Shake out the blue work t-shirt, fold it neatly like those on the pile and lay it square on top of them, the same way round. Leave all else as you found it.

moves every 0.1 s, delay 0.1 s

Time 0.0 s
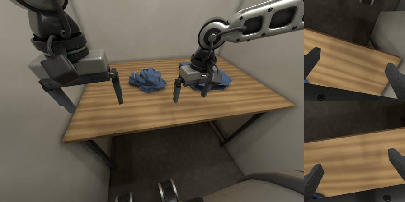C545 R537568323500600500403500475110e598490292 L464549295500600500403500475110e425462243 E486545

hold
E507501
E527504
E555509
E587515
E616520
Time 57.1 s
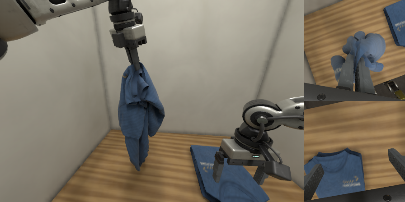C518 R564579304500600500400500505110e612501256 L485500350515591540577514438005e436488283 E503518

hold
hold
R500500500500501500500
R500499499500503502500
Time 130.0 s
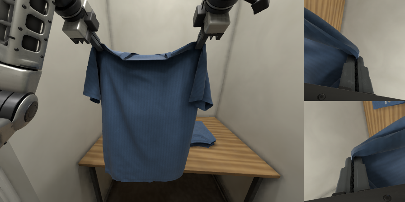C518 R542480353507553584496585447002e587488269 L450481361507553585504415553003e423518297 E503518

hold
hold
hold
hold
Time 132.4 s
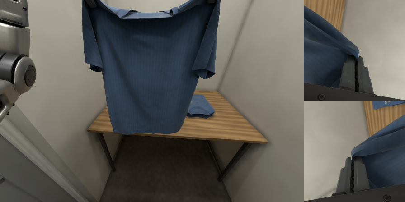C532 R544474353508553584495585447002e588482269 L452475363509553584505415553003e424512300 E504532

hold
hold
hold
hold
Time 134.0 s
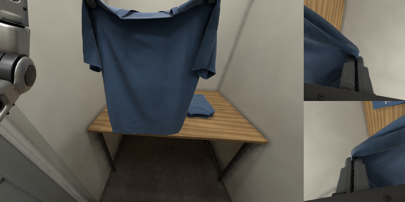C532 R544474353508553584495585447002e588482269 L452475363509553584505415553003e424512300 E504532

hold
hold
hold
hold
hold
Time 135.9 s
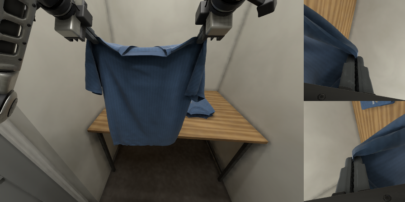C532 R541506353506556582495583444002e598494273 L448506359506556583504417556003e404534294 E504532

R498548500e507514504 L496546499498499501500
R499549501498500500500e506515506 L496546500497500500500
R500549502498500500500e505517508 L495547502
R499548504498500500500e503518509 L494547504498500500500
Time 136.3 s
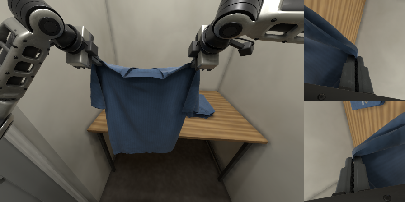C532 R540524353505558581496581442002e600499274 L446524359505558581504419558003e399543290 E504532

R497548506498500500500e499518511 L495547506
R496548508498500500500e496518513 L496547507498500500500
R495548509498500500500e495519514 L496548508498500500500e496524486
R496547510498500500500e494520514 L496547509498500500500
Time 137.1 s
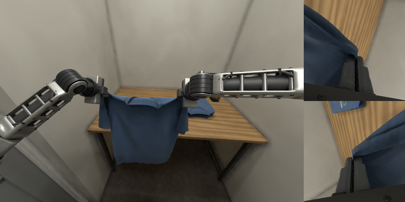C532 R538565360505563578496578438002e597515285 L442564366505562578504422562003e394562277 E504532

R499544512498500500500 L497543513498500500500
R499534509 L499533510
R499521505499500500500e494509505 L500520507
R500509501e497501502 L500510503
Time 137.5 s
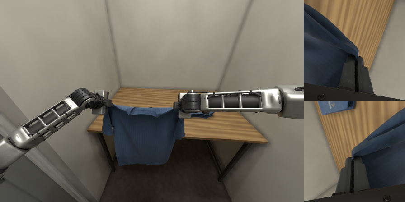C532 R537584365505564576496576436002e593526289 L442583371505564577504423564003e395568275 E504532

R500502500
hold
hold
hold
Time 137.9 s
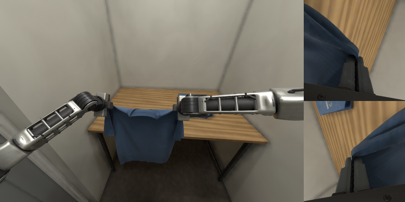C532 R537585366505565576496576435002e593526289 L442585372505564577504423564003e396569275 E504532

hold
L500498500
hold
hold
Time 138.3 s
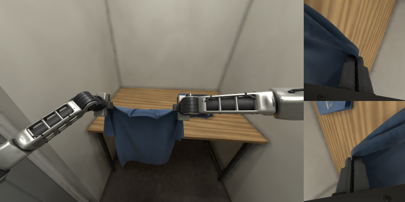C532 R537585366505565576496576435002e593526289 L442585372505564577504423564003e396569275 E504532

hold
hold
hold
hold
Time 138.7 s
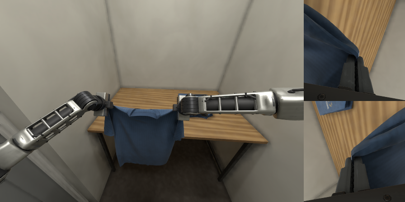C532 R537585366505565576496576435002e593526289 L442584372505564577504423564003e396569275 E504532

hold
hold
hold
hold
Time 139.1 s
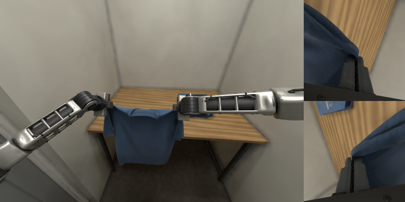C532 R537585366505565576496576435002e593526289 L442584372505564577504423564003e396569275 E504532

hold
hold
hold
hold
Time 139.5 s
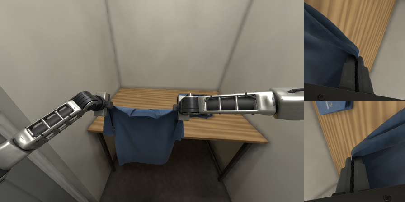C532 R537585366505565576496576435002e593526289 L442584372505564577504423564003e396569275 E504532

hold
hold
hold
Le505508500
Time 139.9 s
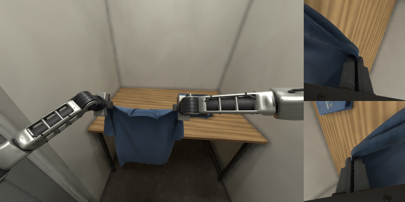C532 R537585366505565576496576435002e593526289 L442584372505564577504423564003e396569275 E504532

Le512517499
Le517522498
Le519522498
L499500500500499501500e521523498
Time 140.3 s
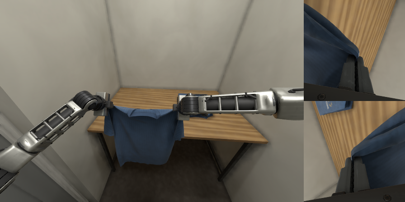C532 R537585366505565576496576435002e593526289 L442584372506564576504423564003e400574274 E504532

Le521521498
hold
L500500500
hold
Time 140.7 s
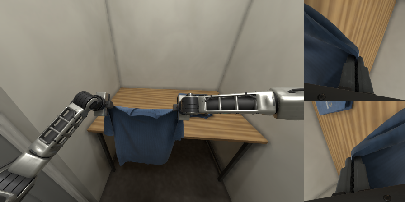C532 R537585366505565576496576435002e593526289 L441584372504564577504423564003e407582274 E504532

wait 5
B501500500
B506500500
B514500500
R500501501500500500500 B524500500
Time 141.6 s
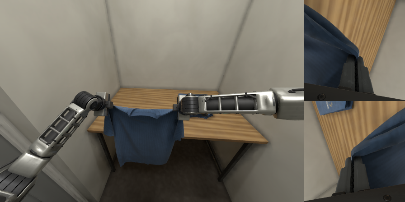C532 R537585366505565576496576436002e593526291 L441584372504564577504423564003e407582275 E504532

B533500500
B541500500
B549500500
B555500500
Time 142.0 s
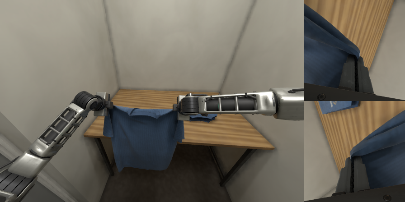C532 R537585366505564576496576436002e593526293 L441584372504564577504423564003e407582277 E504532

B561500500
B565500500
B569500500
B570500500
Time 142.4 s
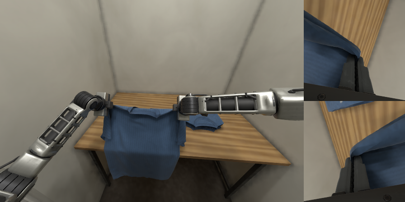C532 R537585366505565576496576436002e593526290 L441584372504564577504423564003e407582274 E504532

B571500500
B570500500
B568500500
B565500500
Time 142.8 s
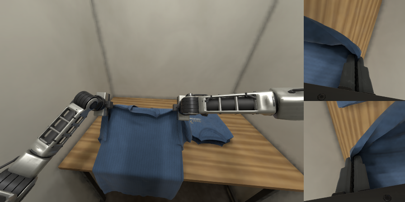C532 R537585366505565576496576435002e593526289 L441584372504564577504423564003e407582274 E504532

B560500500
B554500500
B548500500
B541500500
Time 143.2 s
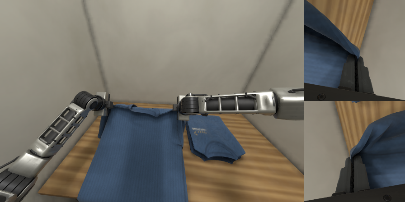C532 R537585366505565576496576435002e593526292 L441584372504564576504423564003e407582276 E504532

B532500500
B523500500
B513500500
hold
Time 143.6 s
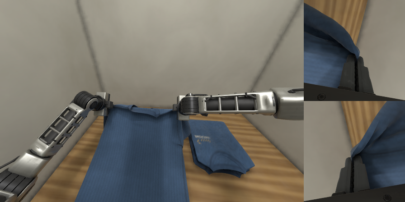C532 R537585366505565576496576435002e593526289 L441584372504564576504423564003e407582274 E504532

hold
B500500500
hold
hold
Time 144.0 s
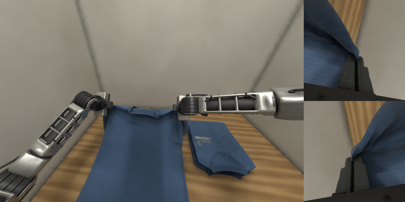C532 R537585366505564576496576436002e593526290 L441584372504564577504423564003e407582274 E504532

hold
E501504
E505524
E510551
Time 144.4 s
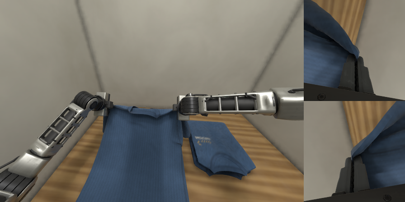C532 R537585366505565576496576436002e593526289 L442584372505564577504423564003e407582274 E504532

E514573
E515574
E511554
hold
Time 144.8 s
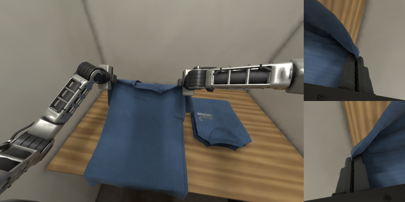C548 R545579367509565576492576436002e597520287 L450578379509564576508423564003e410575283 E507548

hold
hold
hold
hold
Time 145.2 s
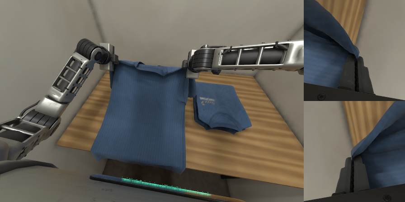C552 R547577367510565576491576436002e597518287 L452577380510564576509423564003e411574285 E508552

hold
hold
hold
hold
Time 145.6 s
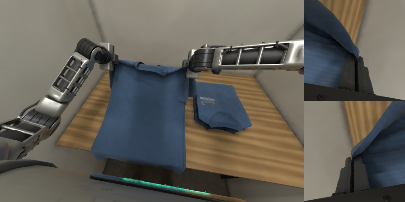C552 R547577367510565576491576436002e597518287 L452577380510564576509423564003e411574285 E508552

hold
hold
hold
hold
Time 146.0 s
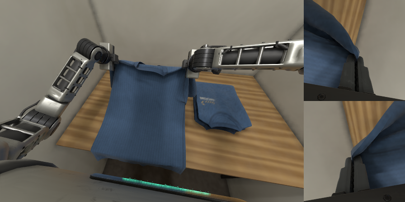C552 R547577367510565576491576436002e597518287 L452577380510564576509423564003e411574285 E508552

hold
hold
hold
hold
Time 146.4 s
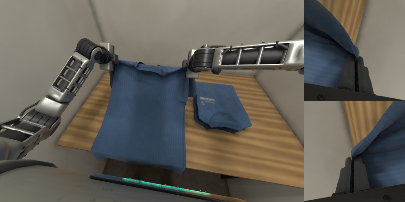C552 R547577367510565576491576436002e597518287 L452577380510564576509423564003e411574285 E508552

hold
hold
hold
hold
hold
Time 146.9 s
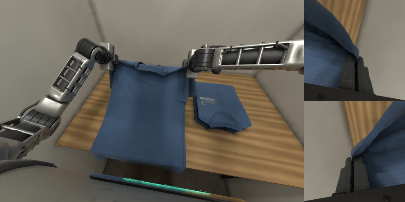C552 R547577367510565576491576436002e597518287 L452577380510564576509423564003e411574285 E508552

hold
hold
hold
hold
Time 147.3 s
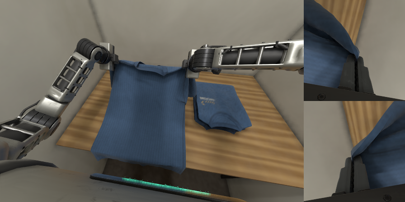C552 R547577367510565576491576436002e597518287 L452577380510564576509423564003e411574285 E508552

hold
R500499500
Re500501499 L500499500e500503502
Re501503499 Le500505504
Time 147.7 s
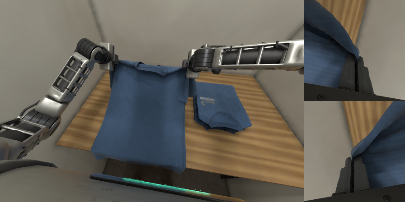C552 R547577367510565576491576436002e597518287 L452576380510564576509423564003e411574285 E508552

Re501505498 Le500506505
Re501505498 Le501506505
Re501506498 Le501508506
Re501507498 Le501510507
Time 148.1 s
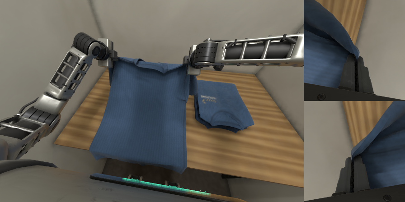C552 R547573367510565576491576436002e598515286 L452572380510564576509423564003e411572287 E508552

R500499500e501508497 Le501511508
Re501509497 Le502511508
Re501509497 Le502511509
Re501510497 Le502511509
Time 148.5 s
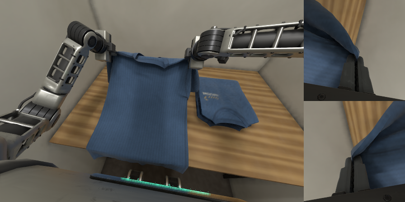C552 R547564367510565576491576436002e598511285 L452563380510564576509423564003e412569291 E508552

Re501510497 Le502511509
Re500510497 Le502510509
Re500510497 Le502510509
Re500511497 Le503510509
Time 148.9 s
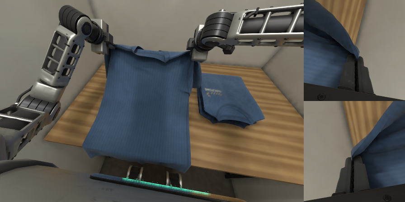C552 R547555367510565576491576436002e599507284 L452554380510564576509423564003e412565294 E508552

Re500511497 Le503510509
Re500511497 Le503509509
Re499511497 Le503509509
Re499512497 Le503509509
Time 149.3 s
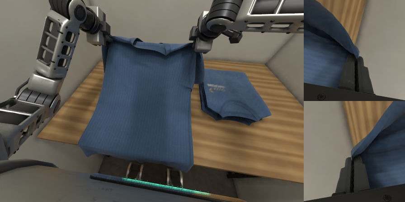C552 R547546367510565576491576436002e599503282 L452546380510564576509423564003e414560298 E508552

R500501500e499512497 Le504509509
Re499512497 Le504508508
Re499510498 Le503507507
Re499507498 L500501500e502505505
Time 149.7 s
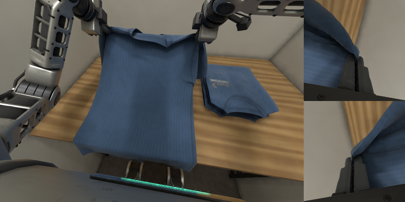C552 R547538367510565576491576436002e598500281 L452537380510564576509423564003e415555302 E508552

Re499505499 Le502504504
hold
Re500503500 Le501502502
hold
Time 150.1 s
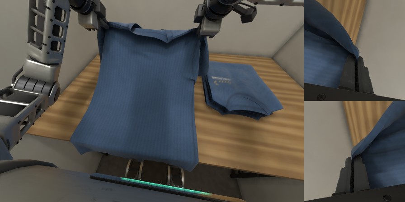C552 R547535367510565576491576436002e598498281 L452534380510564576509423564003e416554303 E508552

hold
hold
hold
hold
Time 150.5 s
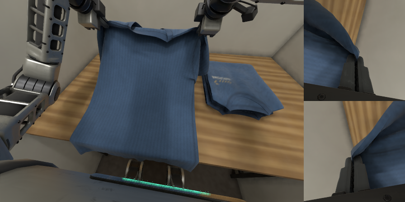C552 R547535367510565576491576436002e598498281 L452534380510564576509423564003e416553303 E508552

hold
hold
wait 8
R500501504 L498502504
R499503508 L497503509
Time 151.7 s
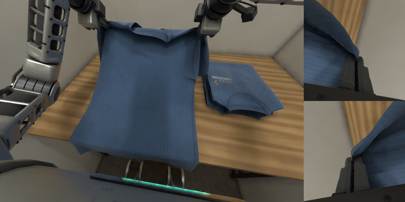C552 R547535367510565576491576436002e598499281 L452534380510564576509423564003e416554303 E508552

R498505513 L495506515
R498507516 L495507518
R499508519 L496509519
R498510519 L497510519
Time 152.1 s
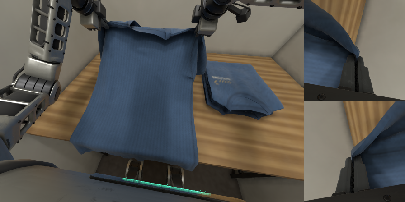C552 R546537373510565575491576436002e594501285 L450537387510564576509423564003e417553303 E508552

R497511518 L498511518
R495512517 L499512517
R494513515 L501513515
R493515514 L504514513500500499500
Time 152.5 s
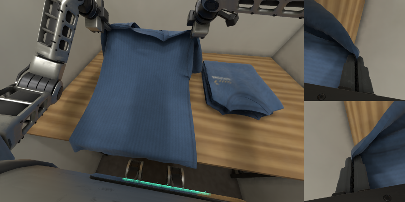C552 R545541380510565576491576436002e590503288 L450541394510564576509423564003e418553304 E508552

R491516513 L506515511
R490516512 L508516509
R489516510e486505507 L510517507
R490517509 L511517506
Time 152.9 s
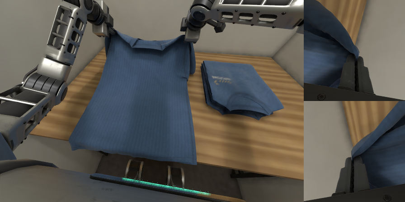C552 R541549386510565576491576436002e583508293 L452548399511564576508423564003e421555304 E508552

R490517509 L510518506
R492519509 L509519507
R495519509 L506519508
R499519509 L502519508
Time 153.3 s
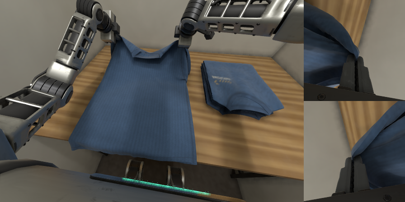C552 R537556390511565576491576436002e578512295 L456556402511564576508423564003e424558304 E508552

R502519509 L501520508
R503520508 L500521508
R504520507 L499520508
R505520507 L497520508
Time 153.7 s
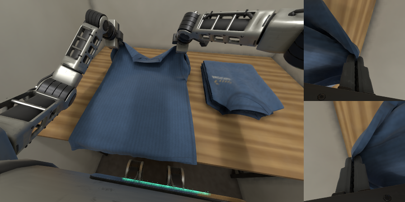C552 R538565394510565576491576436002e576518297 L457565406511564576508423564003e425560303 E508552

R506520507 L497521509
R507519508 L497521510
R507519509 L496520510
R507519509 L496519510
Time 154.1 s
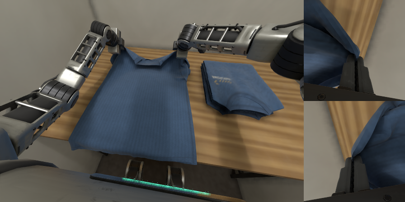C552 R540573397510565576491576436002e574523298 L455574410511564576508423564003e427561303 E508552

R507519510 L496519511
R507518510 L497518512
R506518511 L497517513
R506518511 L497517513
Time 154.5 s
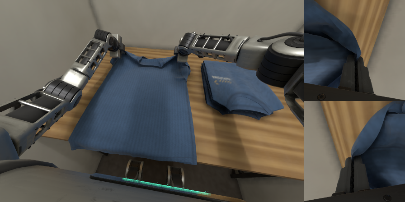C552 R543580401510565576491576436002e572528298 L454581414511564576508423564003e429561304 E508552

R507517513 L496517513
R508516513 L495516513
R506512509 L496512510
R504507505 L498507506
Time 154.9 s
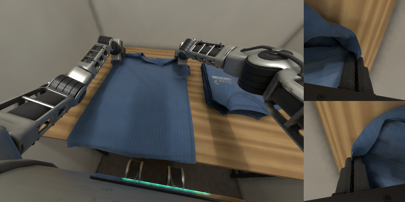C552 R546589407510565575491576436002e563536299 L452589420511564576508423564003e435557307 E508552

R502502502 L500503503
hold
R500500500
L499500500
